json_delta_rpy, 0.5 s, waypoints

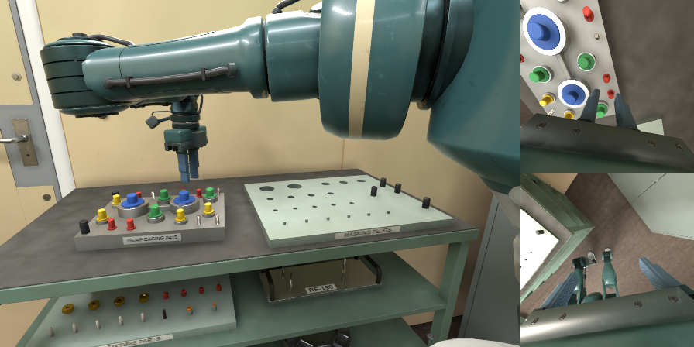R 341 -187 249, 0 0 -100, 0 -100 0, 110. L 288 606 90, 0 1 -100, 100 -1 0, 28. Base. Camera -270 210 292, 90 33 -29, 34 -94 -1

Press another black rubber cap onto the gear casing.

{"right": {"position": {"x": 0.1, "y": -0.1, "z": -0.1}}, "left": {"position": {"x": 81.7, "y": -184.9, "z": -1.1}, "rotation": {"roll": -0.5, "pitch": 0.0, "yaw": -0.1}}, "base": {"forward": 0.1, "left": 0.0, "turn_left": 0.0}}
